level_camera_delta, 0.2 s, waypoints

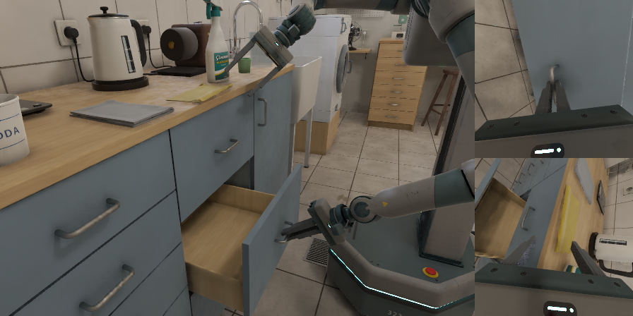R 4 162 943, -73 65 -21, -68 -71 19, 92. L 142 608 759, -74 58 35, -53 -81 25, 10. Camera 1085, -1 41 91, 100 2 0

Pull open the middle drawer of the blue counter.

R500500500 L560501474500501499490
